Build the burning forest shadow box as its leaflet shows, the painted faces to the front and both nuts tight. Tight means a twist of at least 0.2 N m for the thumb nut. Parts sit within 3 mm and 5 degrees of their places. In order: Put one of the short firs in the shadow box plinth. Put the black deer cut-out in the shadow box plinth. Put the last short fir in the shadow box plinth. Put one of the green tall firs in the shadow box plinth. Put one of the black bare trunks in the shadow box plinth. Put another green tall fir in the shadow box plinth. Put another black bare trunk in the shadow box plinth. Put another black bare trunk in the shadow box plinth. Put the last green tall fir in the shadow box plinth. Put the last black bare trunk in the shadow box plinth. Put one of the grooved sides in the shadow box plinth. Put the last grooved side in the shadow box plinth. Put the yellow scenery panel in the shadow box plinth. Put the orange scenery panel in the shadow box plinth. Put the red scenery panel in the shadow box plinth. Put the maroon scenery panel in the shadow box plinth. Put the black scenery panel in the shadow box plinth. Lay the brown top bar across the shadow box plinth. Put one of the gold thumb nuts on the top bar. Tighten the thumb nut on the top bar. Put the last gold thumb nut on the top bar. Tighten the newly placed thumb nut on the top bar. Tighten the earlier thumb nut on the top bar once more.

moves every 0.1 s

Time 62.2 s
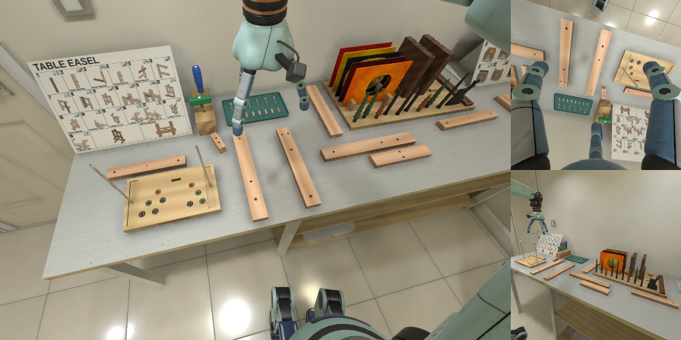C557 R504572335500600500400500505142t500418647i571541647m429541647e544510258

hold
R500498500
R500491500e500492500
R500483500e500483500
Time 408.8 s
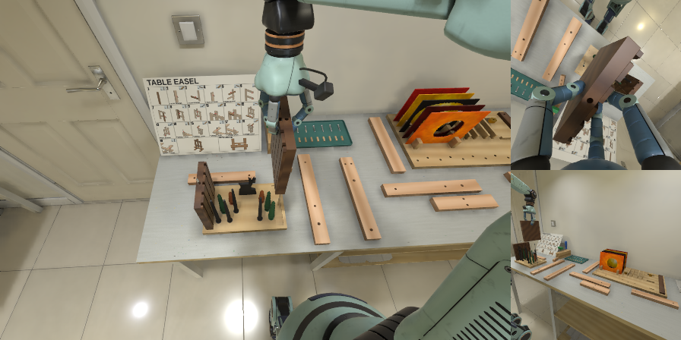C557 R513584330503598482401500486014t500474646i500507644m491507642e545509262

R504503500500499500500
R506504501499499500500
R508505501499499500500
R509505501
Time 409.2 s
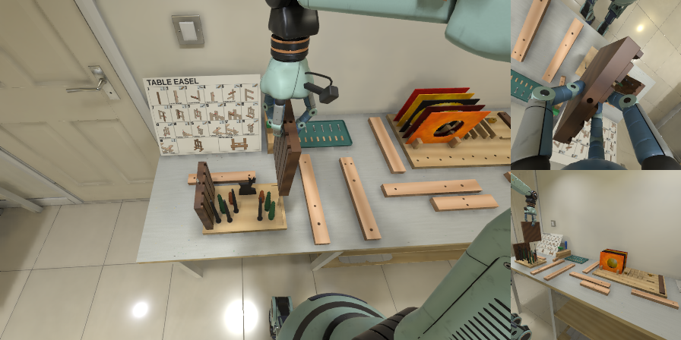C557 R516587330503598481401500484014t500474646i500507644m491507642e545509262

R507505500500499499500
R505506500
R502505501
R500503501
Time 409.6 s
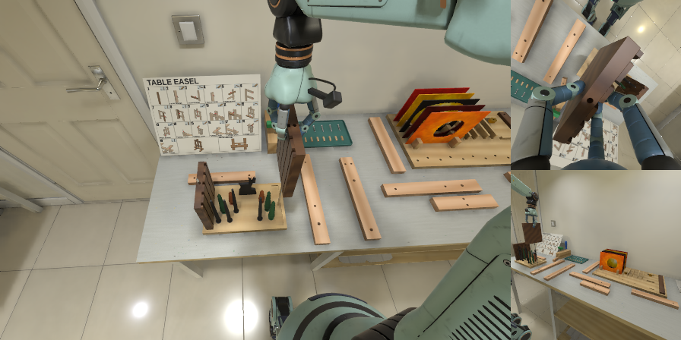C557 R518589330503598481401500484014t500474646i500507644m491507642e545509263

hold
hold
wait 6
R501500499499499500500
hold
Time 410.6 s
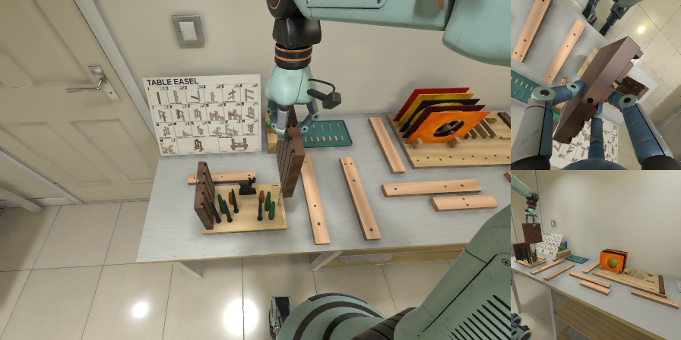C557 R518590330504598480401500483014t500474646i500507644m491507642e545509263

R501501499
R501501499
R501501499
hold
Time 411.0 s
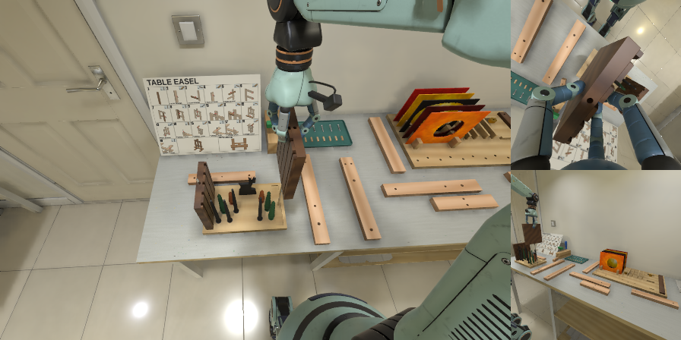C557 R518591330504598480401500483014t500474646i500507644m491507642e545509263

hold
hold
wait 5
R499499501
hold
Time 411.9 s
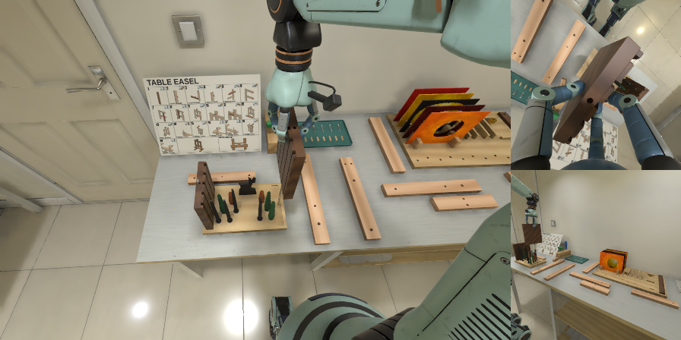C557 R518591330504598480401500483014t500474646i500507644m491507642e545510263

hold
hold
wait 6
R499500500
hold
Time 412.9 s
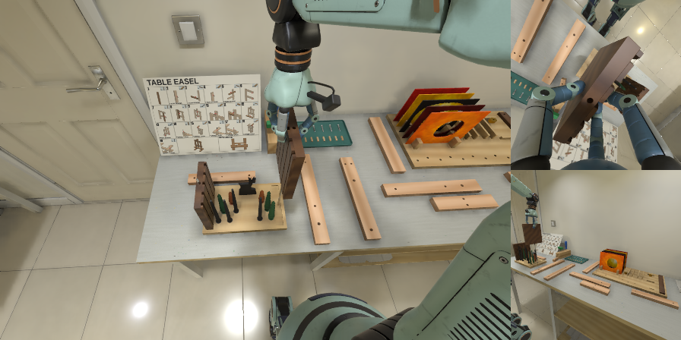C557 R518591330504598480401500483014t500474646i500507644m491507642e545510263

R500500501
R501501501
R501502500
R501502500
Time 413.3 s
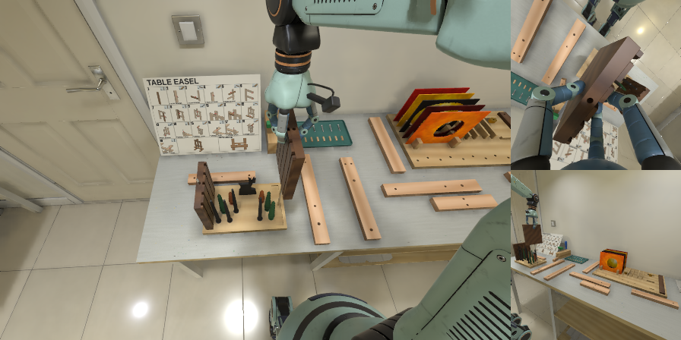C557 R518592330504598480401500483014t500474646i500507644m491507642e545510264

R500503500
R500504499
R500504499
R500504499
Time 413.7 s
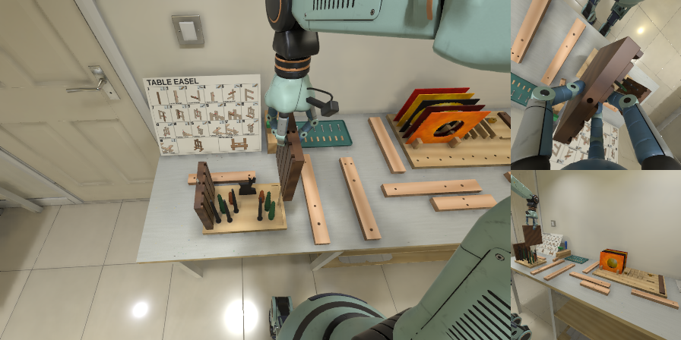C557 R518594330504598480401500483014t500474646i500507644m491507642e545510264

R499504500
R500499500
hold
hold
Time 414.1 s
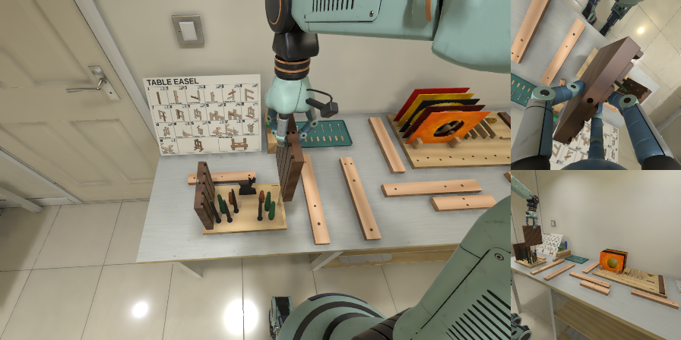C557 R518595330504598480401500483014t500474646i500507644m491507642e545510264

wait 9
R500500500
R500503500
R500505500
R500504501
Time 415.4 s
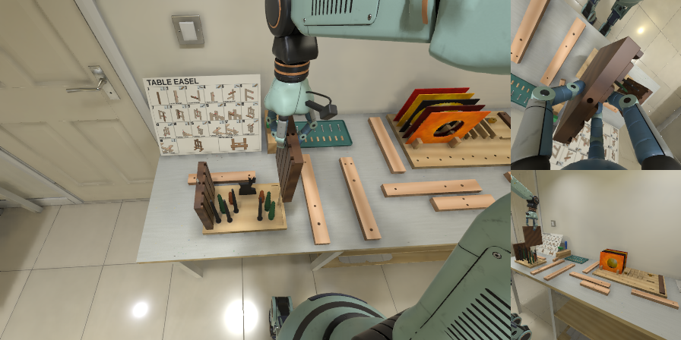C557 R518596330504598480401500483014t500474646i500507644m491507642e545510264

R500504500
R500504500
R500504500
R500504500
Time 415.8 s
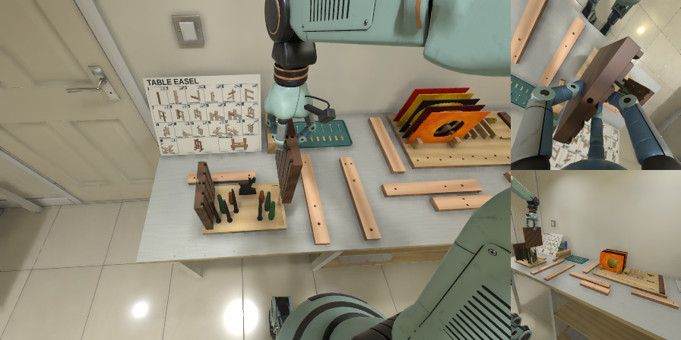C557 R518598330504598480401500483014t500474646i500507644m491507642e545510265

R500505500
R500505500
R500505500
R500504500
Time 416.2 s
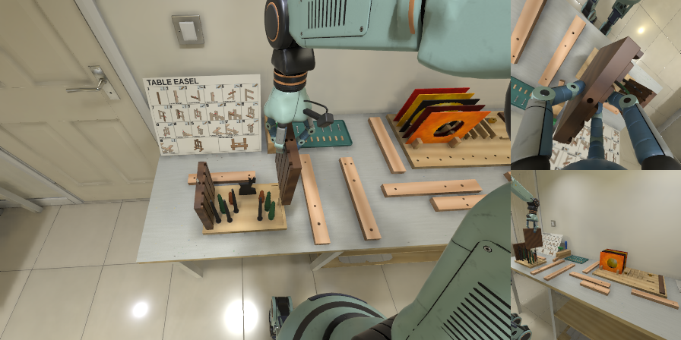C557 R518601330504598480401500483014t500474646i500507644m491507642e544511266

R500504501
R500505501
R501505500
R501505500
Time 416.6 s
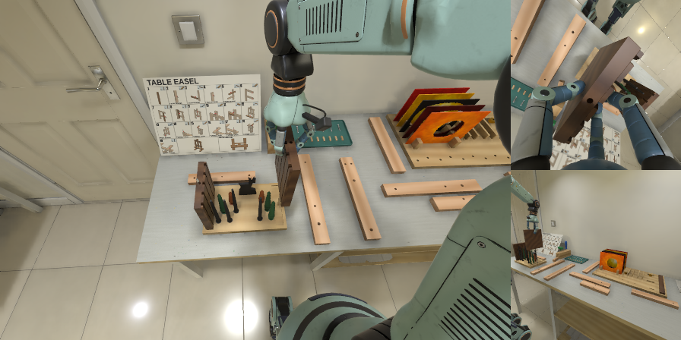C557 R518603330504598480401500483014t500474646i500507644m491507642e544511267

R500505500
R500504500
R500504500
R500504499
